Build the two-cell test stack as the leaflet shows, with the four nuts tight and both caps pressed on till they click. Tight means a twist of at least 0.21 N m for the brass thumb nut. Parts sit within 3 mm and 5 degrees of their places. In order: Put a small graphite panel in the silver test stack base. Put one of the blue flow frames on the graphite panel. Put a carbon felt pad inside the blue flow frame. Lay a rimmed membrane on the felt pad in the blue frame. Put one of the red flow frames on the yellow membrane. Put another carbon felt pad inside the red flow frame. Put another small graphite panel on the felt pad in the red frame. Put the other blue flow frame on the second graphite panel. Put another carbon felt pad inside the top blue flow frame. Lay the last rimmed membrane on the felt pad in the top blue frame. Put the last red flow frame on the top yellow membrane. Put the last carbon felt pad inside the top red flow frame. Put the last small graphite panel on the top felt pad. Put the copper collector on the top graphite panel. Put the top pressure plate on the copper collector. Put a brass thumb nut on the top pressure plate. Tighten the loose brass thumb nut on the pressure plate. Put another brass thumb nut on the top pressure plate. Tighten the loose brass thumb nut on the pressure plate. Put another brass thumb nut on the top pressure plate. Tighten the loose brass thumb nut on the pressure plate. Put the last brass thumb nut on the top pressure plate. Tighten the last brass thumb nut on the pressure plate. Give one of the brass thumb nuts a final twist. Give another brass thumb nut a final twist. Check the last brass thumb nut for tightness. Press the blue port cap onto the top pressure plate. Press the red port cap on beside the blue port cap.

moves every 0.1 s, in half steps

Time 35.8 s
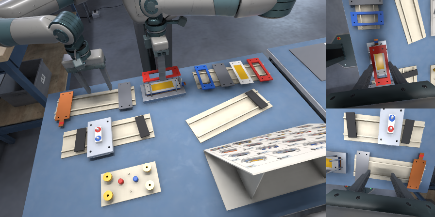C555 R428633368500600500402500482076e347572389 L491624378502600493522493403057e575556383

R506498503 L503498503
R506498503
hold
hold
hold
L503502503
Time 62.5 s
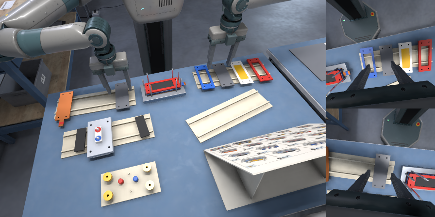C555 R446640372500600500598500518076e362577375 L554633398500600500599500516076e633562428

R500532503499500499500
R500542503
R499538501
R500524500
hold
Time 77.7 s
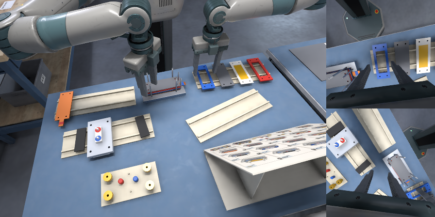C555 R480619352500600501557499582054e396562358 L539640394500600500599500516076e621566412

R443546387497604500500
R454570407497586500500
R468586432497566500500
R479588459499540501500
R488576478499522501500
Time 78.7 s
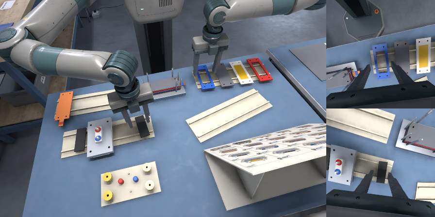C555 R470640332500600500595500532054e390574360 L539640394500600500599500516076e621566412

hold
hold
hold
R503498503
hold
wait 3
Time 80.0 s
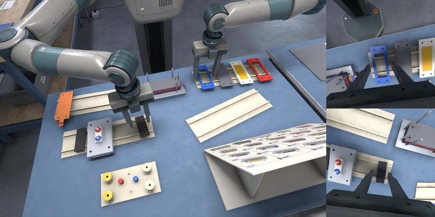C555 R471640332500600500595500532054e390574360 L540646396500600500599500514076e622570414

hold
hold
hold
L499498501500500500471
hold
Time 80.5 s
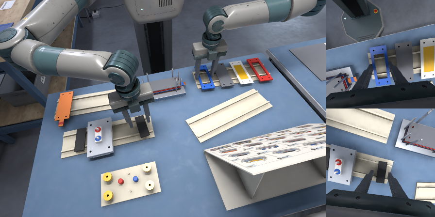C555 R471640332500600500595500532054e390574360 L540647396500600500599500514057e622572414

hold
hold
L501494501
L501470501e503474500
L501440501
L501406499
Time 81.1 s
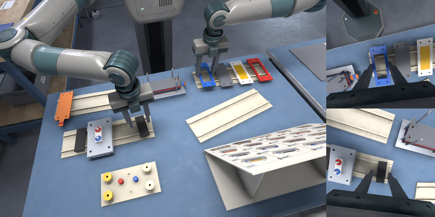C555 R471640332500600500595500532054e390574360 L540642396500600500599500514057e622568414

L496384496500504500500
L470388487500526500500
L437404478500552500500
L407438471500580497500e409452420
L388464466500596494500e387468408
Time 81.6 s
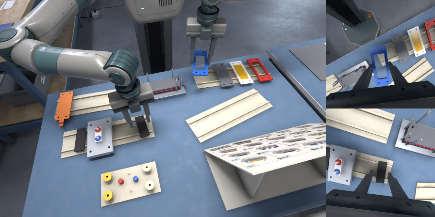C555 R471640332500600500595500532054e390574360 L529622391500600500598500481057e615555406

L379484461497606494500
L377492460495608494500
L379498458493608495500
L382500461493606495500
L394504466494594497500
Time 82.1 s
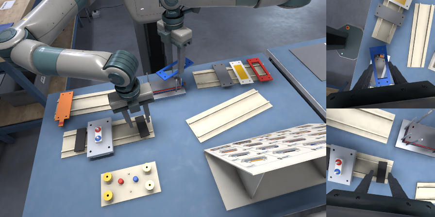C555 R471640332500600500595500532054e390574360 L504621382504600495555494417057e588553389

L412506474497576500500
L437514481499556501500
L460520488499538501500
L479518495499522501500
hold
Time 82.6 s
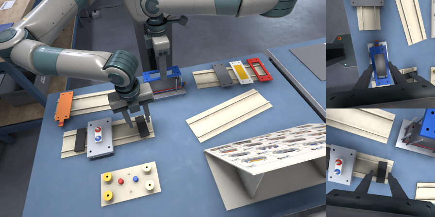C555 R471640332500600500595500532054e390574360 L492624378502600494523493403057e575556383

hold
hold
L503498503
hold
hold
hold
L503498503
hold
hold
L503498503
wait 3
L500500503
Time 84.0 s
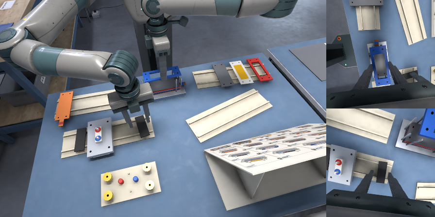C555 R471640332500600500595500532054e390574360 L492624379502600493523493403057e576556384

L498502504
L498506504
L501508504
L501506504
L501506504
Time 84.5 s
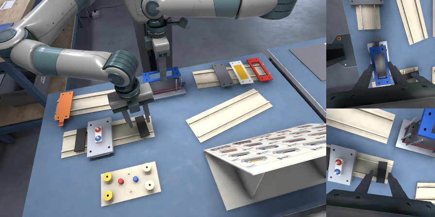C555 R471640332500600500595500532054e390574360 L492626379502600493523493403057e575557383

L500506503
L500512503
L500514503
L503520503501500501500
L503528503504500502500
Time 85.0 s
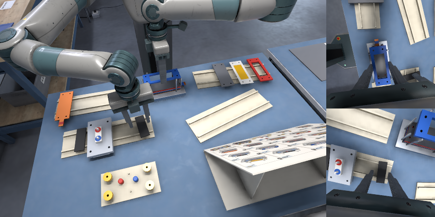C555 R471640332500600500595500532054e390574360 L492629379502600493522493403057e575559383

L503536503507500502500
R506510503 L501544501510500502500e507536502
R510522502500498500500 L501544501511500503500e508536503
R510532502 L501536501e507528502
R507532502e511516498 L501524501
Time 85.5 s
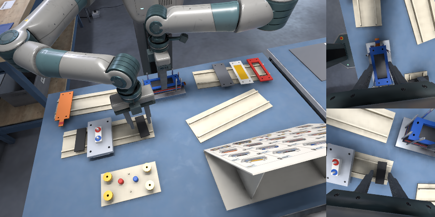C555 R472643332500600500594500533054e391575360 L492637379500600500522500402057e576566384

R504524504 L501512501
L501502501
hold
hold
hold
R501498501500500500475 L500502503500500500514
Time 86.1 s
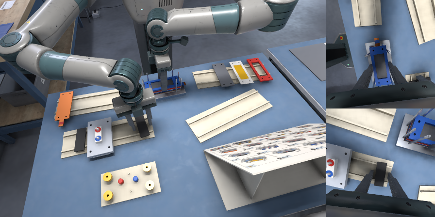C555 R472647332500600500594500533054e391577360 L492639379500600501522501402057e577566384

L500502503500500500511
hold
L501498501
L501482501
R500498503499500501493 L501458504
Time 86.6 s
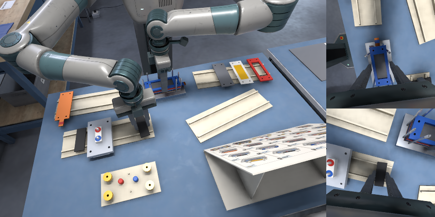C555 R472647332500600500594499533035e392577360 L492639379500600501522501402068e577566384

R500498503499500501504 L505426506497498500500
L511396509497496500500
R501482501 L535396515500484500508
R501454504 L570418521500468500500
R503420506 L602458526501454499500
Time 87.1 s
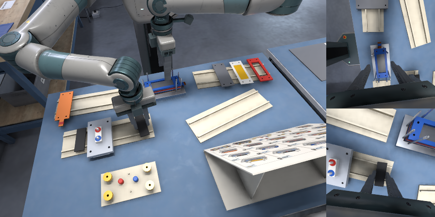C555 R472644332500600500594500533035e392575360 L497621380500600500530500405076e582555386

R505392506 L620494532500446500500
R511390525501482501500 L624516533501442501500
R524412559501450501500 L627524533501442501500
R536440594499418501500 L629526532501442499500e619518581
R547458611497400503500 L629524532501442499500e613516589
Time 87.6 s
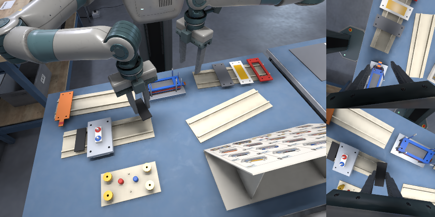C555 R475625340500600499584501554035e393566359 L523623387499600500567501425076e608556400

R552464617494392503500 L626526535501442499500e610514598
R555470620494390503500 L624528536501442499500
R556472622493390501500 L624528536501440499500
R556472622492390500500e560478486 L624526533501440499500
R551486610492402500500 L624526533500442500500
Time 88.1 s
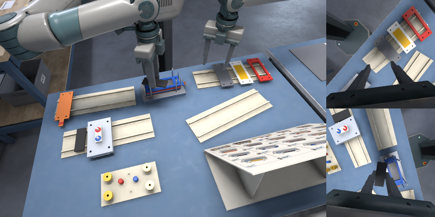C555 R487618365501600493518507598035e403561356 L551629394499600500592501461076e630560423

R539508588492424497500 L626528532499442499500
R525532561493448495500 L626534529500442497500
R514544533493470495500 L623536526500444497500
R505550517496484496500 L606536522501450499500
R498552507 L584536521501460499500
